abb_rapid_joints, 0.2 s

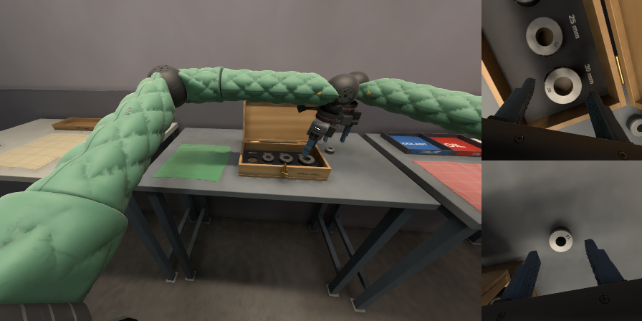R joints 99 39 -89 92 -83 96 -139, 848 -188 69, 0 0 -100, 20 -98 0, 59. L joints 106 18 -94 101 -82 98 -31, 711 -77 80, 8 18 -98, 93 -38 0, 67. Torso joints 455. Head 16 34. Camera 148 22 382, 79 23 -57, 28 -96 -1
T_ROB_R: MoveAbsJ [99.2,39.4,-89.2,91.7,-83.4,96.2,-139.1], vmax, fine, tool0;
T_ROB_R: g_MoveTo 58.9;
T_ROB_L: MoveAbsJ [105.7,18.3,-93.6,100.7,-81.5,98.1,-30.5], vmax, fine, tool0;
T_ROB_L: g_MoveTo 67.4;
Set_torso [454.7];
Set_head [16.1,34.0];

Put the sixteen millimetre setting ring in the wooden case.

T_ROB_R: g_MoveTo 68.9;
T_ROB_L: MoveAbsJ [106.1,20.0,-92.5,101.8,-79.5,98.1,-26.8], vmax, fine, tool0;
Set_head [15.9,34.0];
